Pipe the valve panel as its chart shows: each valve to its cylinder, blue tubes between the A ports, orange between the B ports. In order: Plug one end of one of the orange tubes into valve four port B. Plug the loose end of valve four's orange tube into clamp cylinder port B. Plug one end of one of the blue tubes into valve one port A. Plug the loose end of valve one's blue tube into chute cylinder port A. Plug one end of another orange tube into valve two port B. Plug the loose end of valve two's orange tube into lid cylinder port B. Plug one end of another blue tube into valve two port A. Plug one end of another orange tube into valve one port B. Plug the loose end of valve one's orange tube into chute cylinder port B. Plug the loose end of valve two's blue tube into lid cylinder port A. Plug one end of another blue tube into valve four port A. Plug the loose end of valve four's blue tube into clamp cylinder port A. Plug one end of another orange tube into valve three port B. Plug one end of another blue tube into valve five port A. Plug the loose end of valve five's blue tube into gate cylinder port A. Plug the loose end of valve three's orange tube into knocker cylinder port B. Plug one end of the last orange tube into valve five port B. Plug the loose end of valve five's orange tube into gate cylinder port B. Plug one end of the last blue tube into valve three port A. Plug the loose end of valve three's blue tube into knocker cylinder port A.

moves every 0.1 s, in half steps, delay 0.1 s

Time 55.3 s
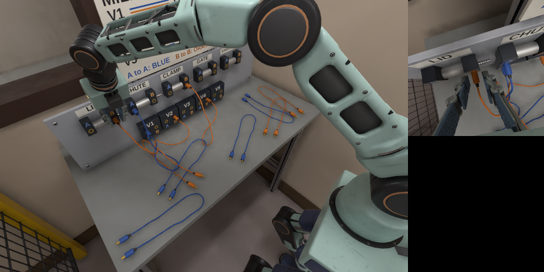C546 R426606374474592530577500564030e527528330

R516490481e519480497
R528480468500496500500
R540476454500476500500
R547484444500454500500
R547498448498442499500
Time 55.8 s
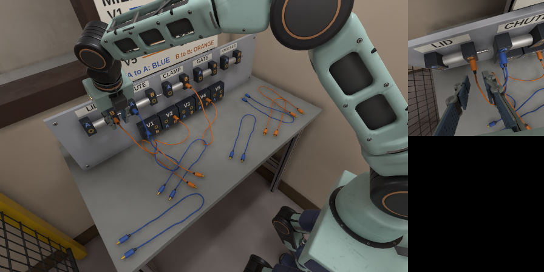C546 R433602365470591528568500573030e539517328

R543510453496434498500
R537522457496432498500
R536530459499432497500
R535538462499432497500
R534542464498432499500
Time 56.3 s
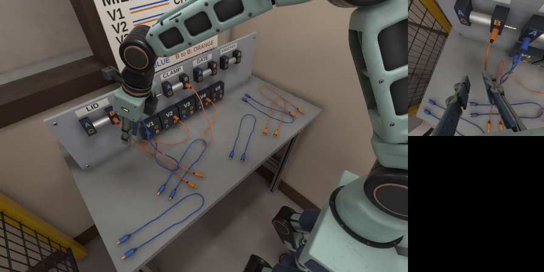C546 R444607352461592506513499599030e553512337

R533544468498430499500
R533546468498430499500e515538573
R530548469498432499500e509546573
R529548471498432499500e501550567
R527550472500434500500e491554559
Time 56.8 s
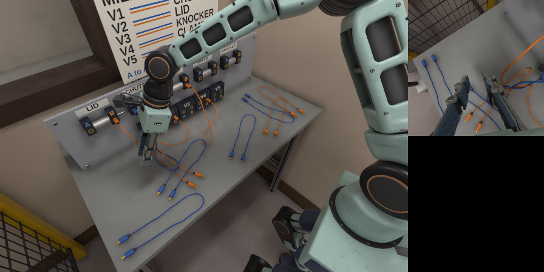C546 R452618344465592483455499589030e557519351

R525552476500434500500
R521550480500442500500
R516542487500458500500
R511536489501474498500
R507528492
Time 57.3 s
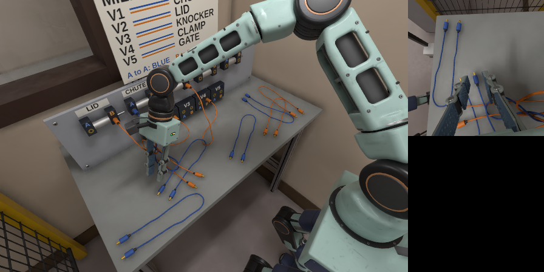C546 R459633338481593467413499550030e553534364

R505516493500498500500
hold
hold
R499500502
hold
hold
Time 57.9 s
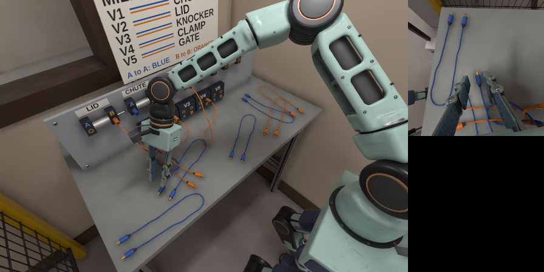C546 R460636337482593467412500548030e552535365

R502520501511504494500
R503540503520510489500
R502544501516508492500
R501542503510504496500
R502536501
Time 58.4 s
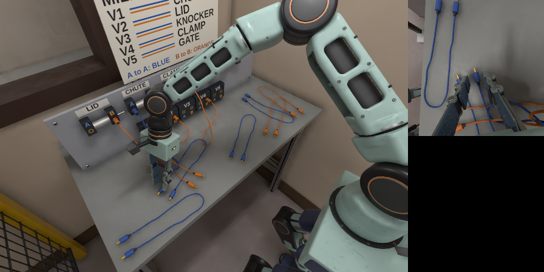C546 R460643338486596478415499552030e547533360

R501526498
hold
R500502500
hold
hold
R500500500500500500470
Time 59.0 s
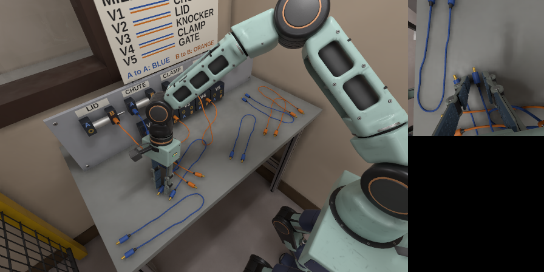C546 R460648338486597479415499552030e544535360

hold
hold
hold
hold
hold
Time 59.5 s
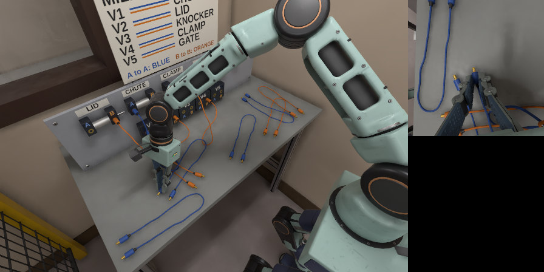C546 R460648338486597479415499552012e544535360

R503486499
R510460497
R521428496498516499500
R529402492497540501500
R535386499497558503500
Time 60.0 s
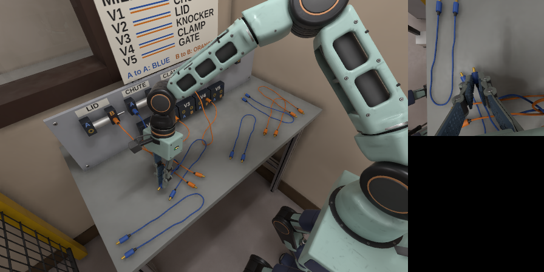C546 R464634337482596480423499564012e553523354

R537386515495566502500
R534398544495568502500
R528420574495568502500e560454449
R523442598497570503500e543470464
R518462613498570504500
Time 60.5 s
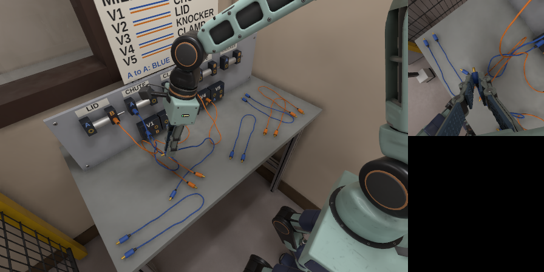C546 R473609351469595493478500598012e572506338

R513482622500570504500
R506500623500570504500
R494524616502570505500
R481552605505570504500
R471576587505570504500
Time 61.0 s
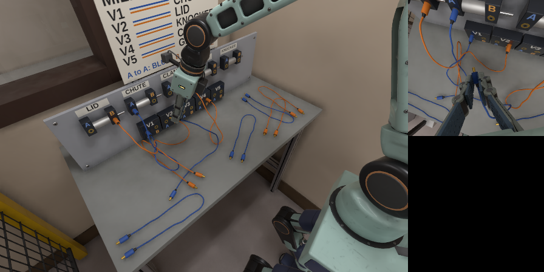C546 R474610381467594512538501593012e570506338

R462592567507570505500
R462590549507554503500
R465578538506532500500
R475560529504514502500
R484540517
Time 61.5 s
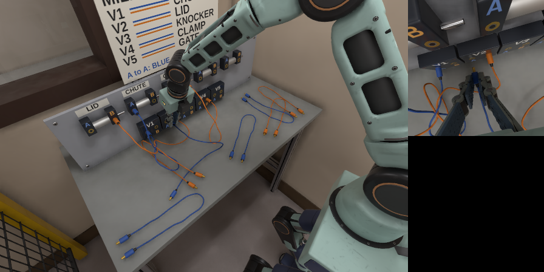C546 R464632397475592529576500565012e548518342

R490524509
hold
hold
R501500498
hold
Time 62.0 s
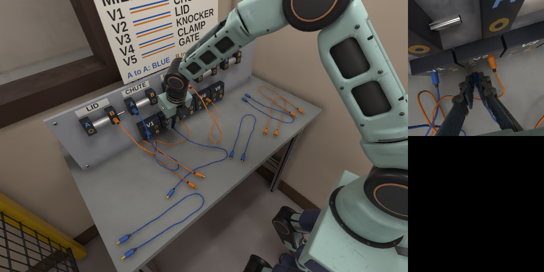C546 R463636399474592530576500565012e544522344

R499500502
R495500507500498500500
R491500511502498501500
R490502513
R488500513
R488498514
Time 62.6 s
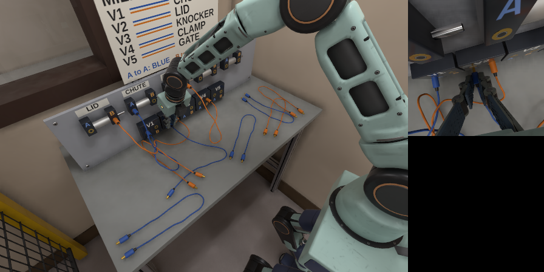C546 R461636401474592530576500565012e543524345

R486496518
R482494523
R479496524
R484498519e500508511
R491498511e503500503
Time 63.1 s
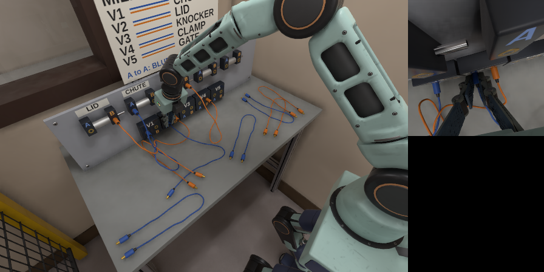C546 R459636403475593529576500565012e541526347

R500500500
R504500495
hold
hold
R503498499499500497518
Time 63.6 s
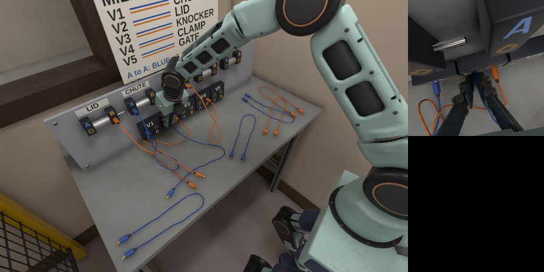C546 R459636403473591531576500565012e542525347

hold
R503500499500500500500
R501502498
R502500496
R505496493
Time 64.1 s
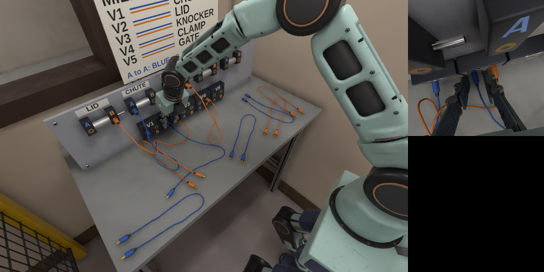C546 R460636403474592531576500565030e543524347

R512478487
R516456481
R529428466
R538410455500504500500
R538416455500522500500
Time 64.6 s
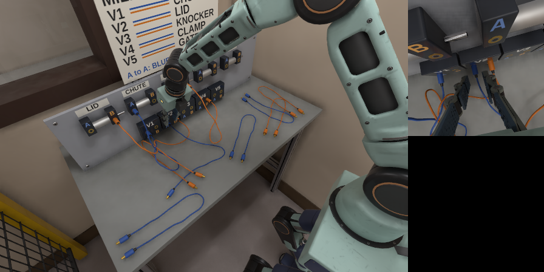C546 R465624397473591531576500565030e551514338

R532434459498542499500
R526456463499556497500
R524470467499566497500
R523482464501568498500
R522490462501568498500e475506477
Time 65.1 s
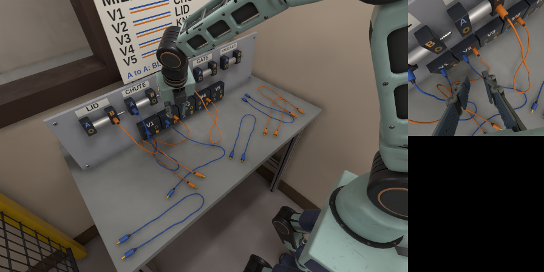C546 R472610387487592538595501530030e552508326

R521498459501568498500
R520506461501568498500
R519512458501566498500
R517516459501566498500
R516522461500566500500
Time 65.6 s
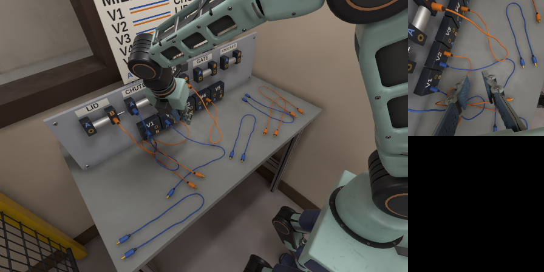C546 R479611374516591537592500460030e541512320

R516526461500566500500
R515528463501568498500
R513528462500568500500
R513530462500568500500
R513528464500566500500
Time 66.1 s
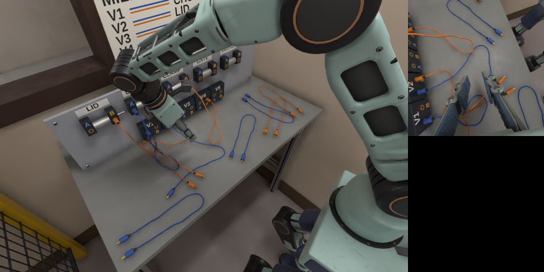C546 R483618364535592520549501413030e532519319

R512532466500566500500
R511532468500566500500
R510534470500566500500
R510536471500566500500
R507536477500554500500
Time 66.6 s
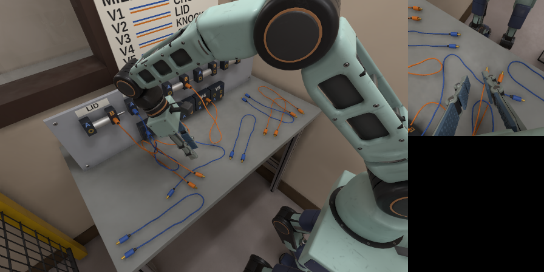C546 R486627355540592496487501401030e527525322

R505534483500542500500e483514493
R502532486500526500500e480514479
R500526489500510500500e485512479
R502514494500504500500e490506487
hold
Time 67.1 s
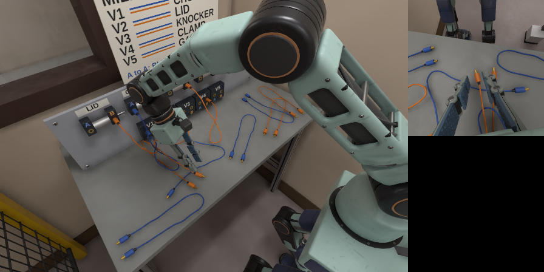C546 R487636350538591484460501408030e523528319

hold
hold
R502520501503496510500e506492485
R504538502506494518500e508486475
R506544502507494514500e503492482
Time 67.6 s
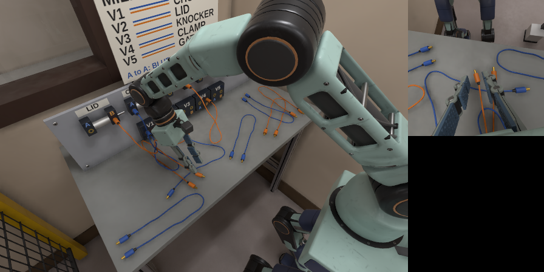C546 R487639350533593486461500408030e524526316

R504544502505498509500e496502494
R502536501
R500526500
hold
R500504500
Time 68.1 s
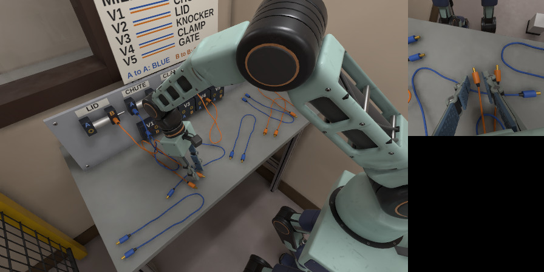C546 R488648351529595489463501407030e522528316

R500500500
hold
R500500500500498500470
hold
hold
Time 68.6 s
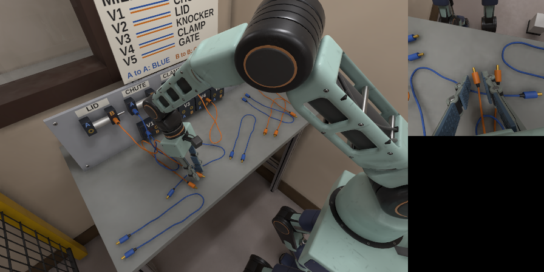C546 R488648351528595489463501407023e522528316

hold
hold
hold
R500494500
R500472500
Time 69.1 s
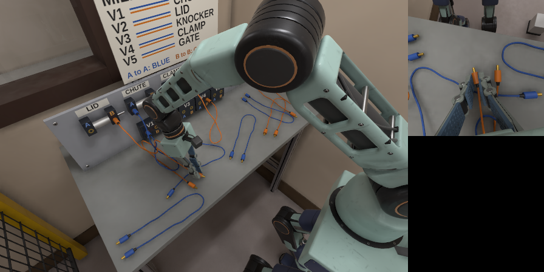C546 R488648351528595489463501407012e523528316

R500448500500496500500
R500430500498472499500
R499420502499448497500
R496422505500436496500
R494430508500434496500
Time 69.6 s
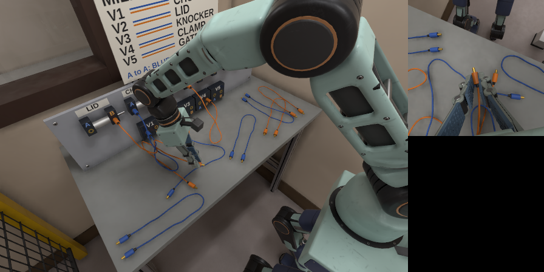C546 R488631351530595497489500401012e529521312

R490434513500432496500
R485436520500432496500
R478442528502434496500
R471448534502432496500
R466458540501434498500
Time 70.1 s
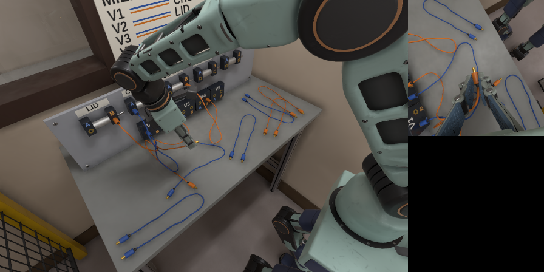C546 R483613357528594520557500418012e536514309

R460466546501432498500
R457478552503432499500
R455490551503432499500
R455504553502432501500
R455518551504432502500
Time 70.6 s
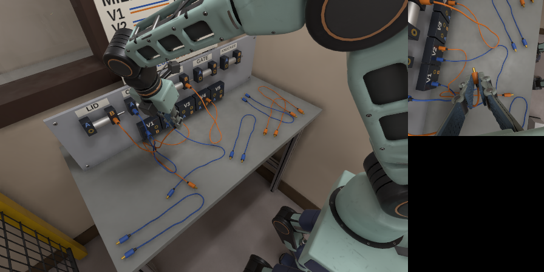C546 R471608371512593535595499469012e538513313

R460532546504430502500
R464542541504430502500
R468550537501432503500
R472554532501434503500
R473558530503432503500
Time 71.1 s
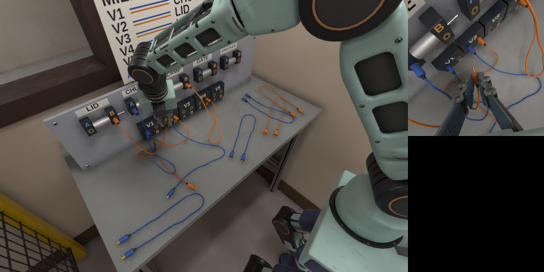C546 R461619382487592537594499534012e539514321

R473560528501436503500
R475562531501454503500
R475560529499476502500
R481546520499490502500
R488532514
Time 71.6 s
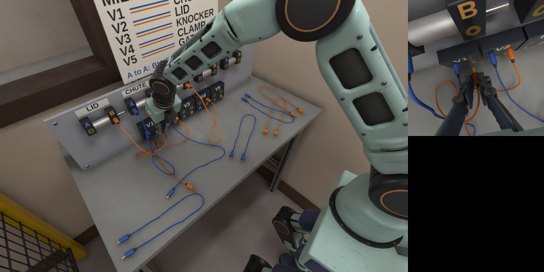C546 R454633389474591531576500565012e537520333

R495514507
hold
hold
R500500500
hold
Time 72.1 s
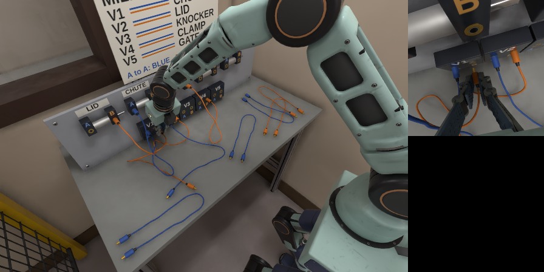C546 R453636391473591531576500565012e535523335

hold
R498500506
R495500513498500499500
R492502514
R488500513
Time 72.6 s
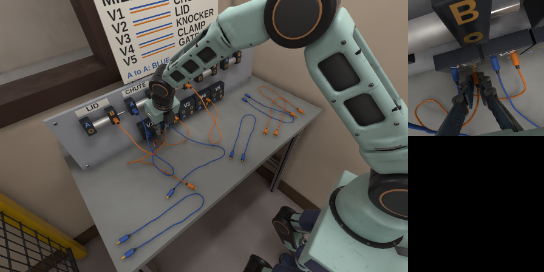C546 R452636393474592530576501565012e535524337

R486496514
R486496518
R483496521
R479496524
R480496522
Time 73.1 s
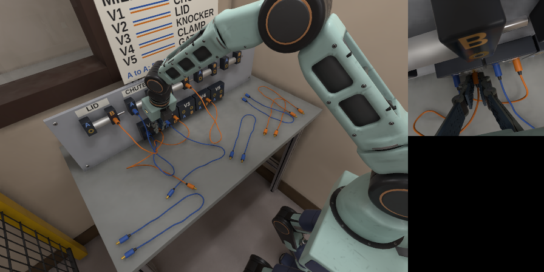C546 R450636395475593529576500565012e533528339

R488498514
R495498507
R501500498
R503500497
hold
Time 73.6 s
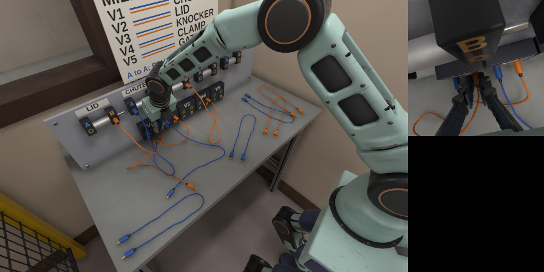C546 R450636395473591530576501565012e534526338

hold
R501498498500500500518
hold
hold
hold
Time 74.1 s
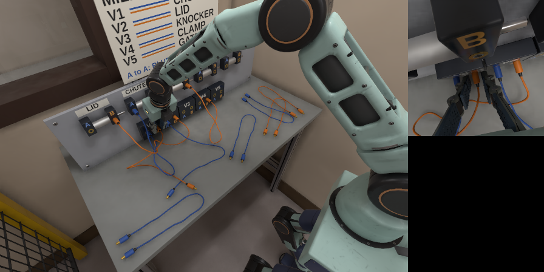C546 R450636395473591530576501565030e534526338

R503500497
R507496494
R512478487
R517454479
R530424465
